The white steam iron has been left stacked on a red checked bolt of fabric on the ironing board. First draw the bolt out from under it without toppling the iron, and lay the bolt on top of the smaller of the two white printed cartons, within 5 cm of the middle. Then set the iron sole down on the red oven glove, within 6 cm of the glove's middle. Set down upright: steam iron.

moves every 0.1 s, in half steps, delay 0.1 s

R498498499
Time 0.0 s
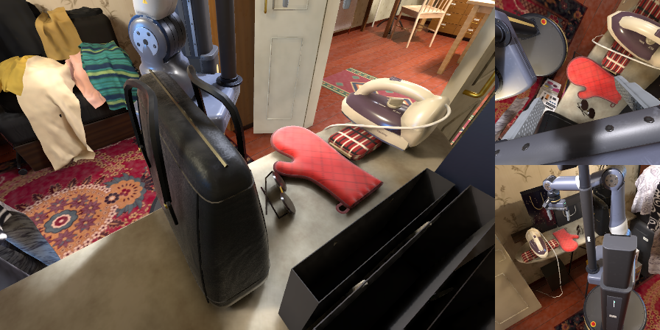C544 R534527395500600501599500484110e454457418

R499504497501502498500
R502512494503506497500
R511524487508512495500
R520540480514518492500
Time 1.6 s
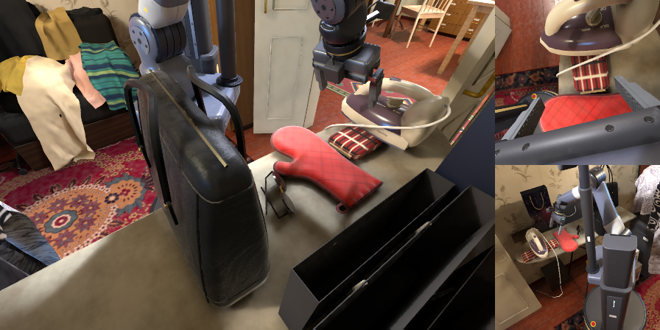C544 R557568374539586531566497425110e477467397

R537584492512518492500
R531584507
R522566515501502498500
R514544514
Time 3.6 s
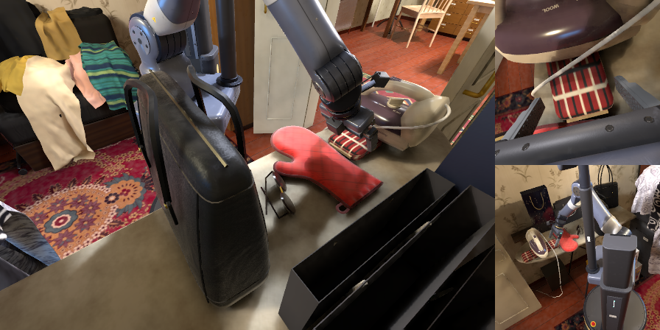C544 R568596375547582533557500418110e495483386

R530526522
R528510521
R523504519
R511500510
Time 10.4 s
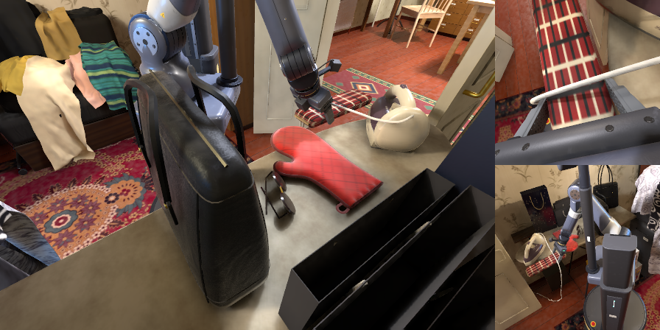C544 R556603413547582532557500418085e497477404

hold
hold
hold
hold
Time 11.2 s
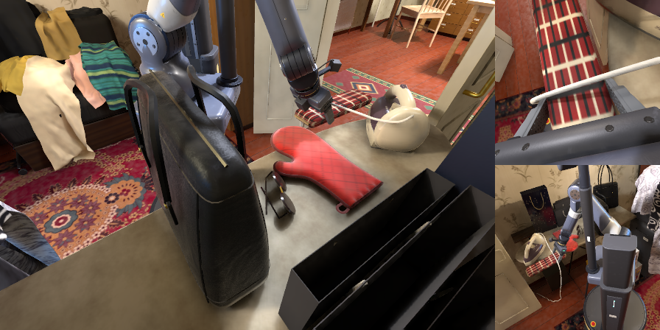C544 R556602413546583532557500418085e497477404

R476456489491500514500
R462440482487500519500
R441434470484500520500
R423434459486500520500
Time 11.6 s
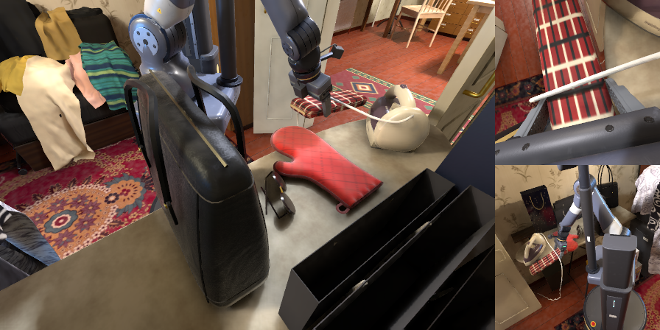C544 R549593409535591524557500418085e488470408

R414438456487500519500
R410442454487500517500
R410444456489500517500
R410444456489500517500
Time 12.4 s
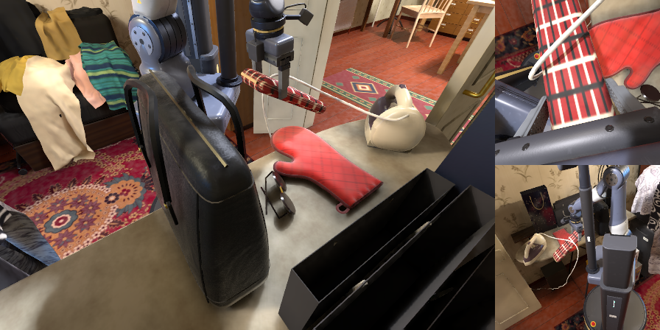C544 R511569389508600505556499417085e452457416

R414450462493500514500
R421454465493500512500
R445466475495498509500
R465478485496498505500
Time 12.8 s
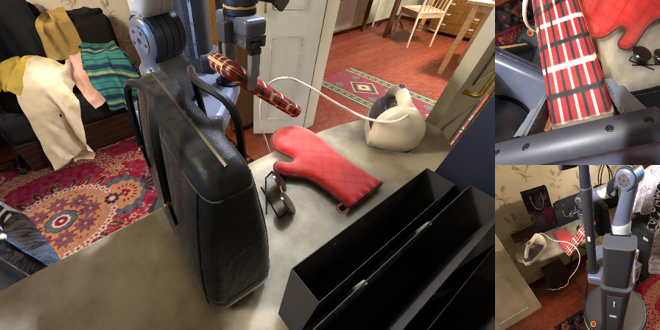C544 R494559381497600498557500418085e439456424

R483488494
hold
hold
hold
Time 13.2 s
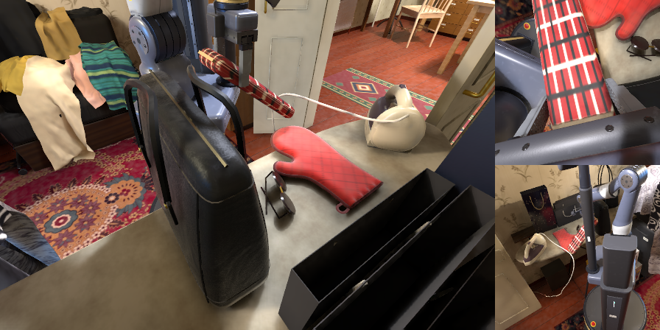C544 R491558380496600496557499418085e436456426

hold
hold
hold
hold
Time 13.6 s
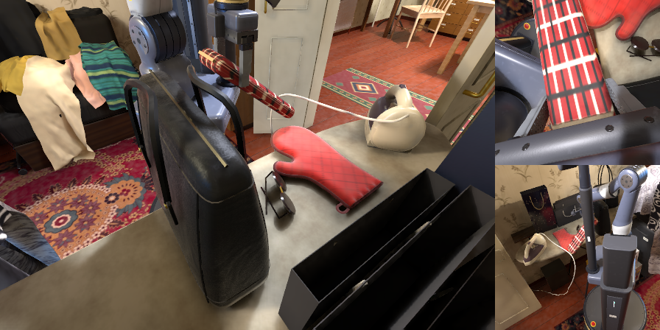C544 R491558380496600496557499418085e436456426

hold
hold
hold
hold
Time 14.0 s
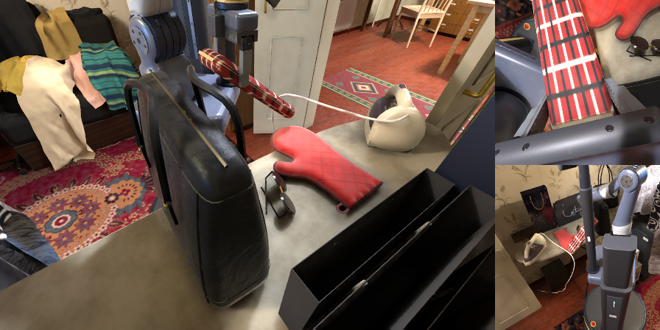C544 R491558380496600496556499417085e436456426

hold
hold
hold
hold
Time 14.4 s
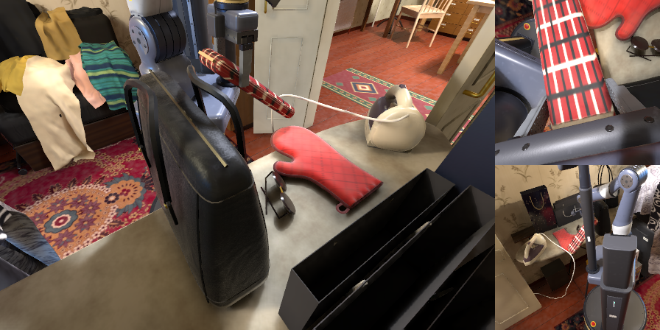C544 R491558380496600496556499417085e436456426

hold
hold
hold
hold
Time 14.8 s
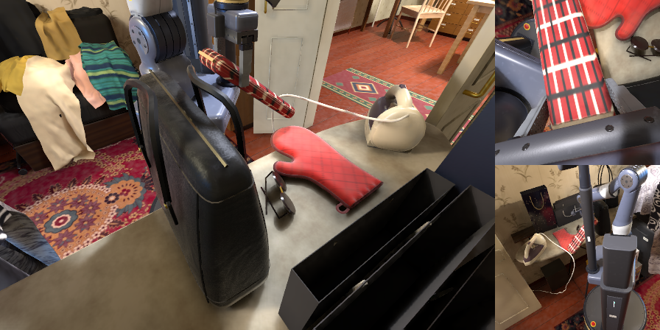C544 R491558380496600496556499417085e436456426

hold
hold
hold
hold
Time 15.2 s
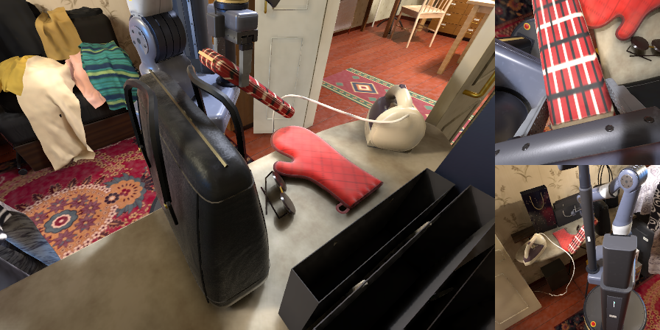C544 R491558380495600496557500418085e436456426

hold
hold
hold
hold
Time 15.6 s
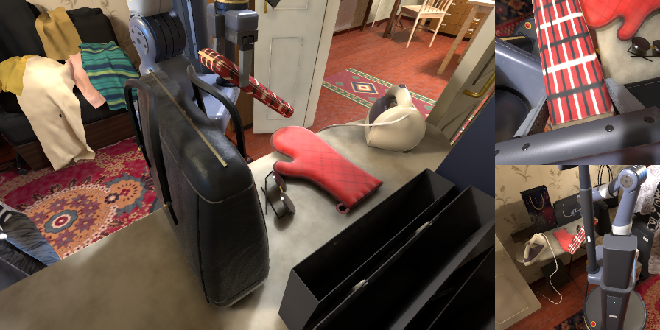C544 R491558380495600497557500418084e436456426

hold
hold
hold
hold
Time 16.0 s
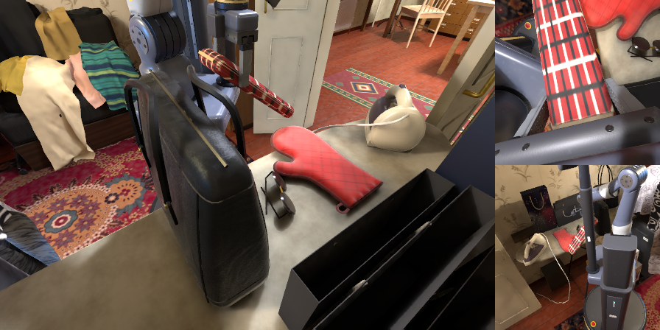C544 R491558380495600497557500418084e436456426

hold
hold
hold
hold
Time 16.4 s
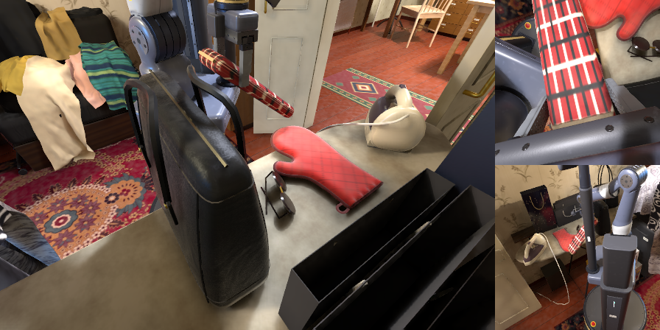C544 R491558380495600496557500418084e436456426

hold
hold
hold
hold
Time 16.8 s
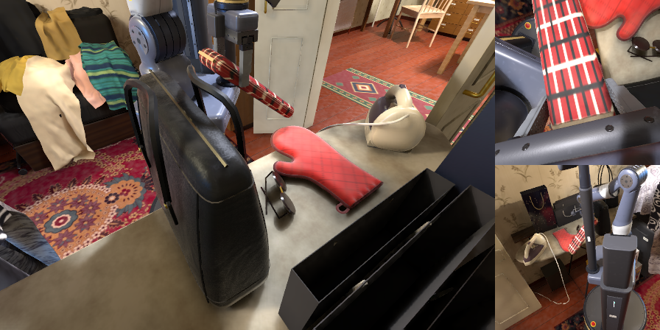C544 R491558380495600496557500418084e436456426

hold
hold
hold
hold
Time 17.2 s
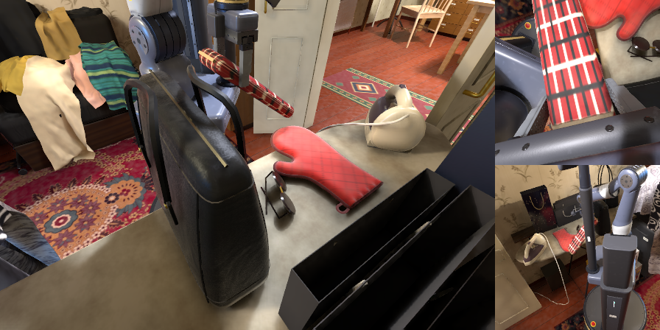C544 R491558380495600496557500418084e436456426

hold
hold
hold
hold
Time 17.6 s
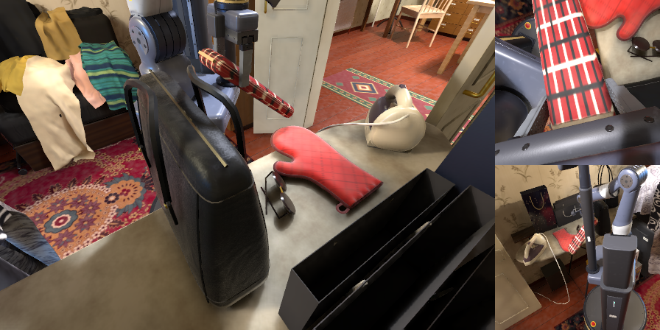C544 R491558380495600496557500418084e436456426

hold
hold
hold
hold
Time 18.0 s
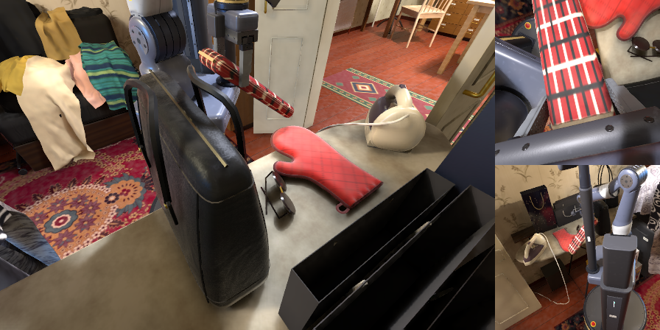C544 R491558380495600496557500418084e436456426

hold
hold
hold
hold
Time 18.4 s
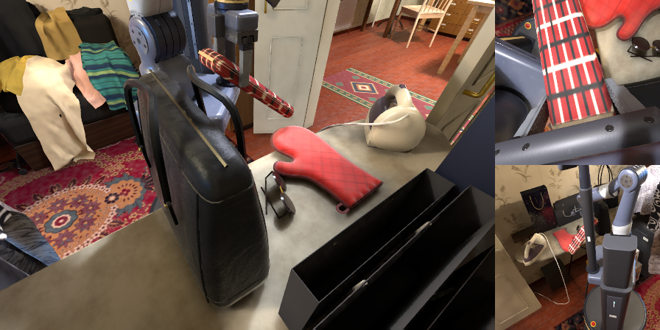C544 R491558380495600496557500418084e436456426

hold
hold
R492494504501504496500
R482486508503510492500
R467474515504516489500
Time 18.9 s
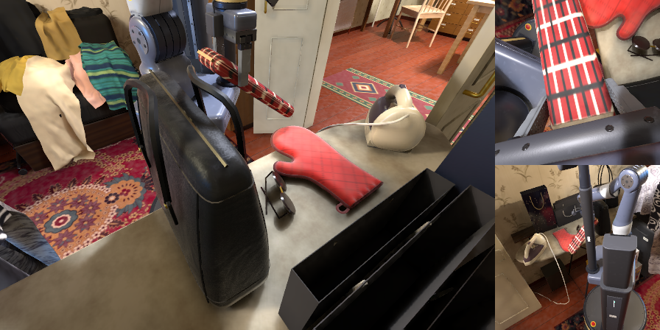C544 R490557380497600497555499417084e435456427

R453466519507522486500
R439462520507530486500
R428464516509534488500
R414470507510532495500
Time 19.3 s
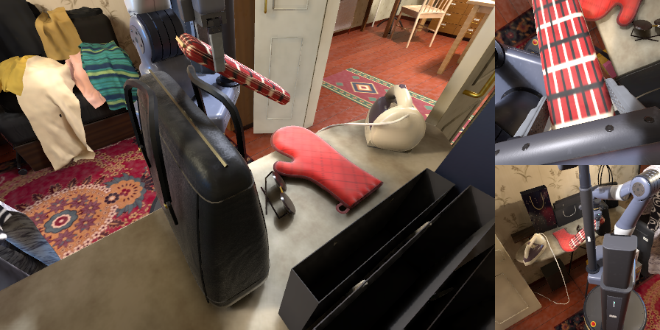C544 R479550384507600501538499408085e425460440

R402476494515532501500
R395482485516534508500
R392486480515532512500
R389488478516532514500
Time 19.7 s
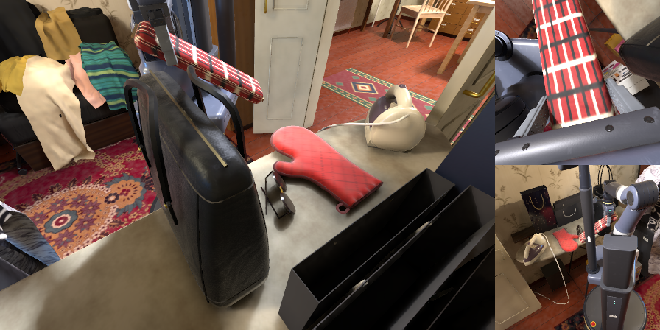C544 R458545383506599510514509401085e431463454

R386488479517532513500
R389492478515530512500
R391498479513530511500
R391510479512528509500
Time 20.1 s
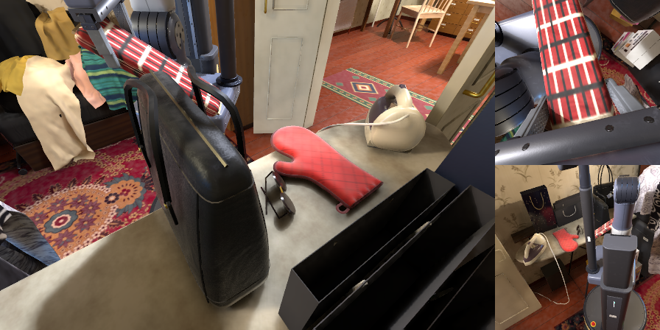C544 R434544378502598520490520403085e444460447

R393526478509524503500
R403546479504516500500
R413562481497510497500
R430578483493506491500
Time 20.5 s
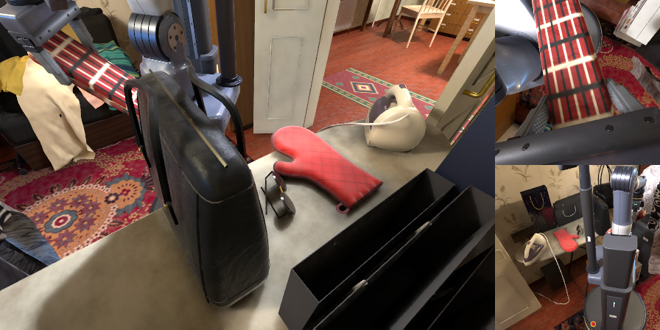C544 R412551374504597524473524407084e445456429

R442590485488500487500
R454600487484494486500
R464602489483492483500
R468604488481492482500
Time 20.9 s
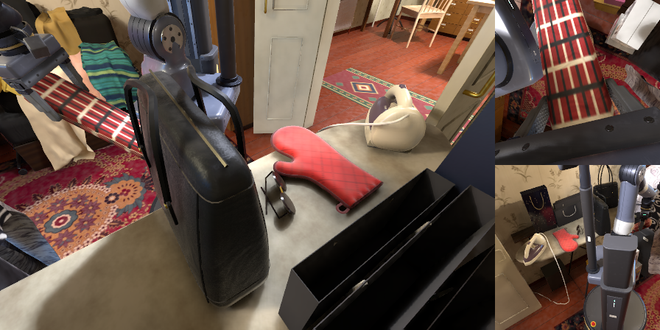C544 R400572370513598514475517405085e434457412

R470604489481492482500
R473606488481494482500
R476604485481498482500
R480604478481504482500
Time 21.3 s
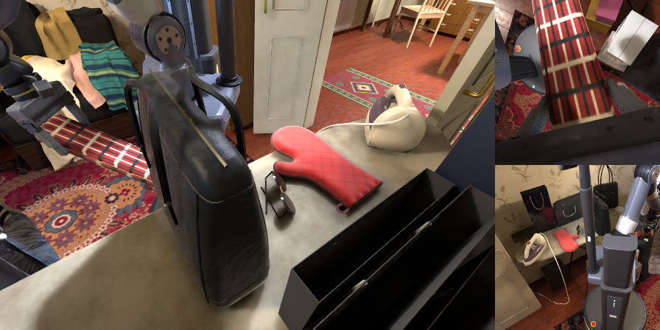C544 R394595367525597500480505402085e414464397

R487604472483510483500
R493604466485518484500
R499598461487524484500
R505592457486528486500
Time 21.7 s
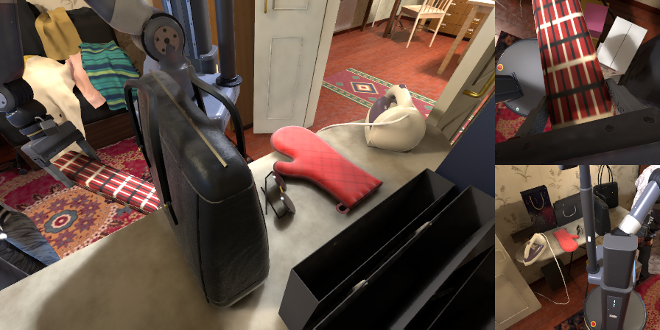C544 R391617360535593485470496405085e392480385

R508586454488532487500
R512578455492534488500
R514568456493534489500
R516564457493534489500
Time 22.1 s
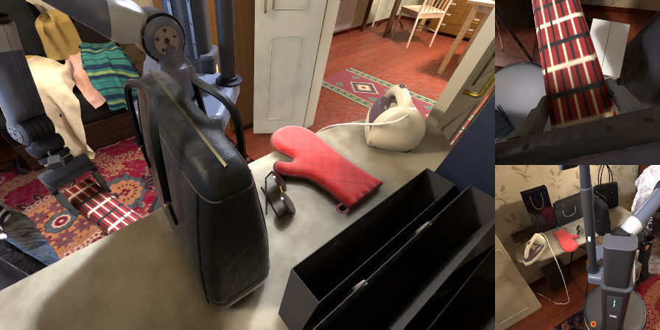C544 R392636350536588469446492416085e380499375

R516562457494534487500
R516562457495534490500
R517560455495534490500
R518560458493534489500
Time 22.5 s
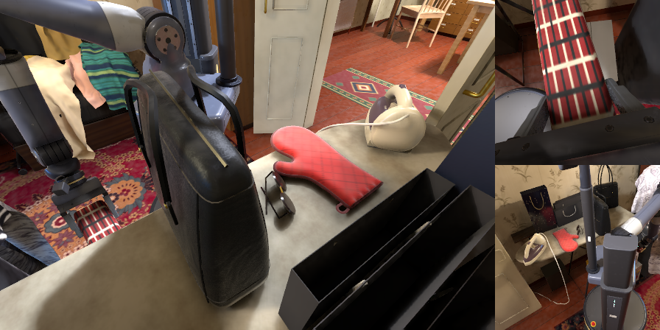C544 R395650340531585457425494434085e376514367

R516560457493534489500
R516560457493534489500
R517560459493532491500
R514562469494526493500
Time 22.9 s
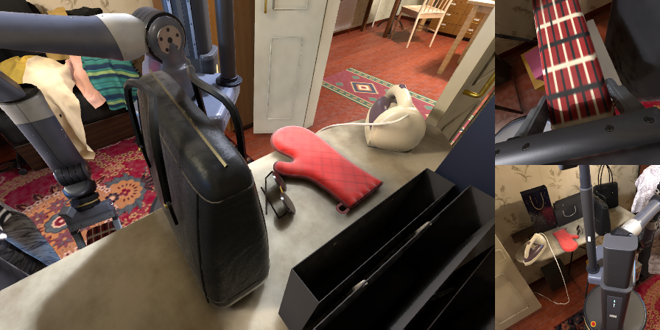C544 R397664331524581446410498457085e378530358

R510560478496518494500
R509554488
R505544498
R504532501498500499500
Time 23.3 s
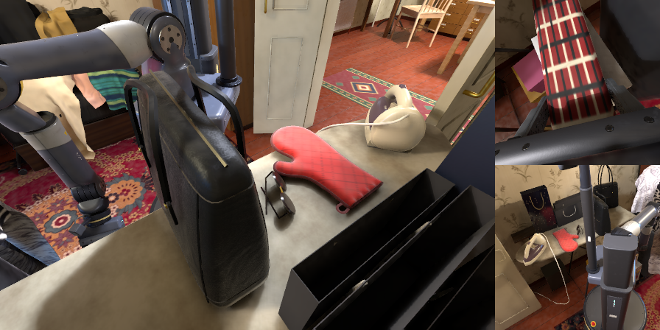C544 R398677326520579443405500468084e381545353

R502520501
hold
R501500503
hold
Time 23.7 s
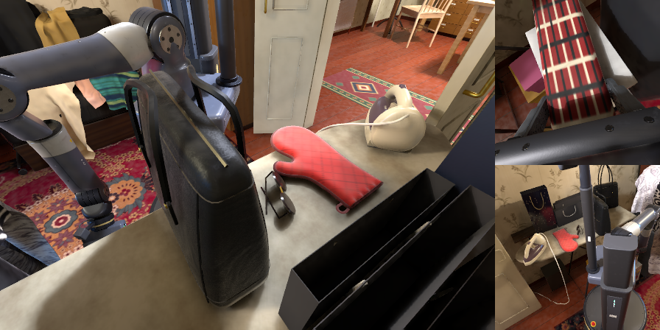C544 R399681326520579442405500468085e381551353

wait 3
R502498501
R504498501
hold
hold
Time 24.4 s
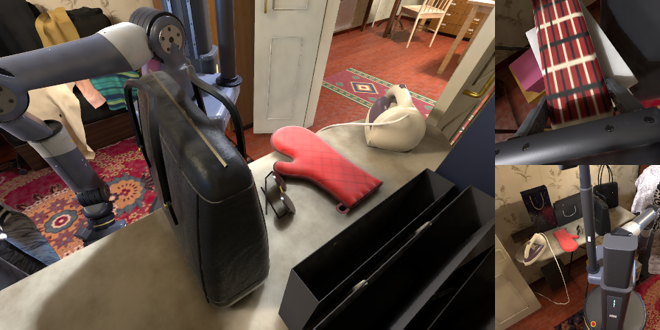C544 R399681326519579442405500468085e381551353

hold
R501498503498500499526
R501496503
R499494502
R499494502500498500500
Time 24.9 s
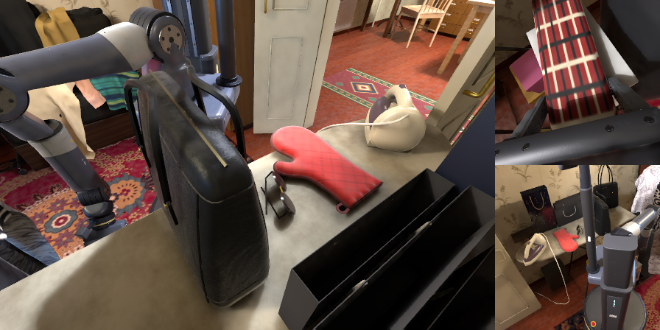C544 R399681327519579441405500468098e381551353

R499494504
R499492504
R498480510
R496464516
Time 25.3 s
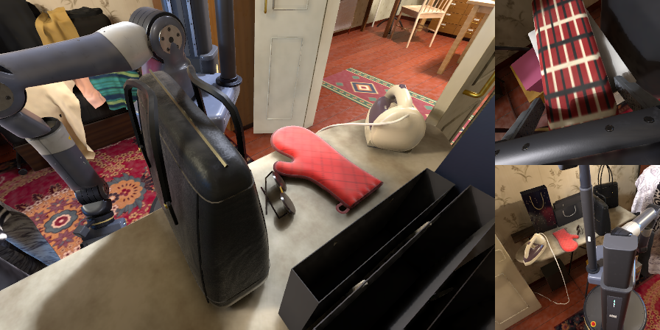C544 R399679327520579442405500468110e380550354

R497438525500496500500
R503414533499488502500
R517400534500478504500
R531400531500468506500
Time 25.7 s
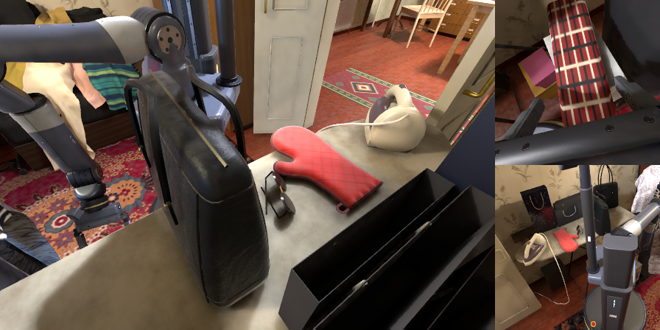C544 R399664333522579443408499462110e377537358

R538402529500464506500
R538400529502462507500
R536400528502462507500
R536402528502462507500
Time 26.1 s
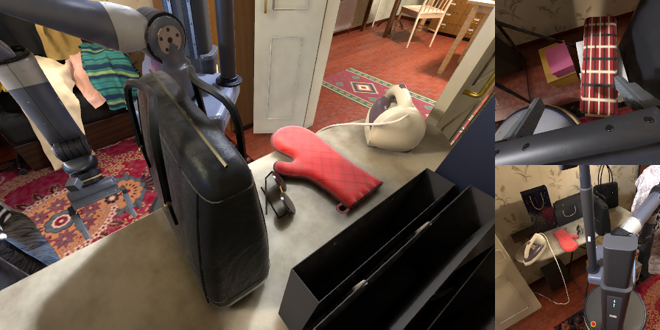C544 R407642339532581451421494439110e381514362

R539400532500464506500
R541402532502464507500
R543402533504464506500
R544404536504464506500
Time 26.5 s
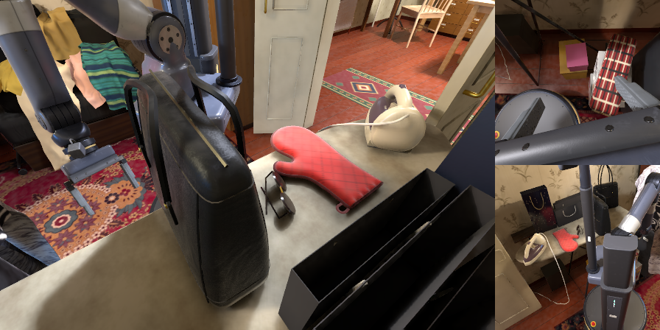C544 R415620346539584462441491420110e392490370

R547408539504466506500
R551410540506468507500
R555414542507470509500
R559416543507472509500
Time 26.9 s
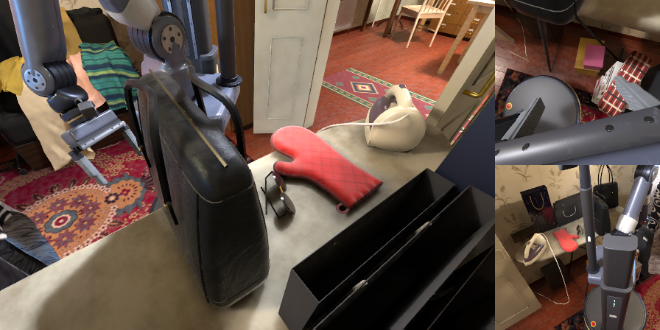C544 R426600355542587475463492407110e412470384

R562418546510474508500
R561422548512476509500
R565424550512476509500
R565426550512478507500
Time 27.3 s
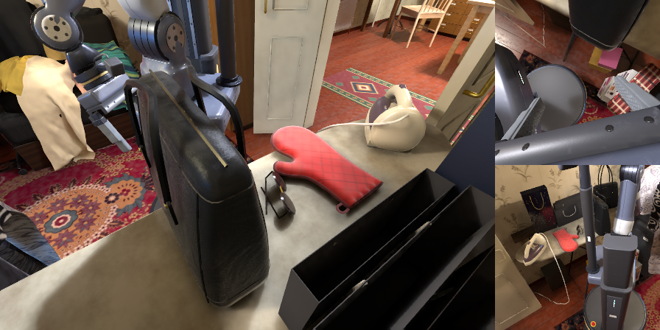C544 R440583365539592490482496402110e434458407

R567428550512478507500
R567428550512478509500
R567426550514478509500
R569426549514478509500
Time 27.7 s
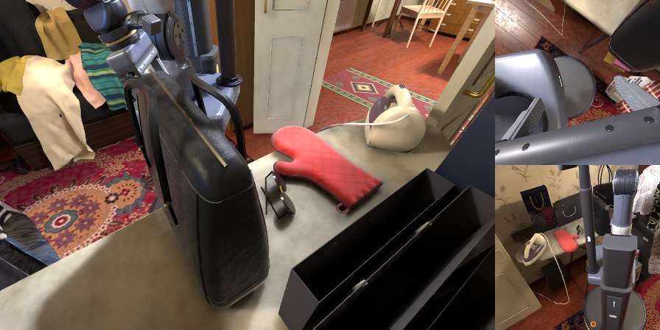C544 R454567377532595504499505400110e444457435

R573432546512478507500
R580436544511476506500
R586444538508476507500
R594452535506474507500
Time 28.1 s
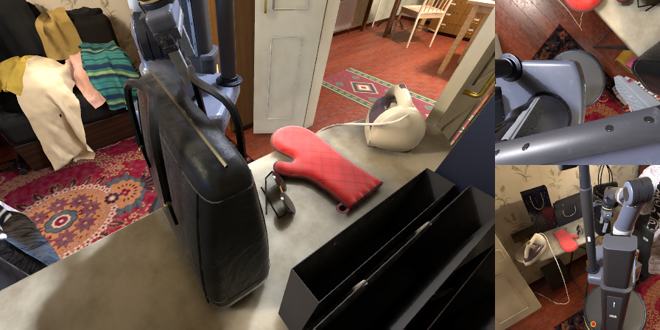C544 R470553387522596516515513402110e434461450

R598462528502472505500
R604472524500472504500
R611484517499472504500
R613496512497470503500
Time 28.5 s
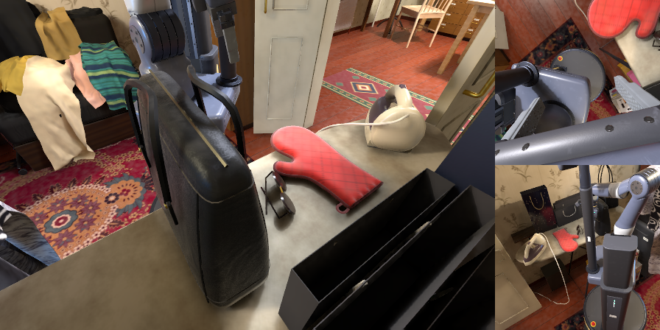C544 R491545393512597520534515407110e426459438

R611504507496472500500
R612512503494472500500
R611516498491472501500
R614518497491472501500
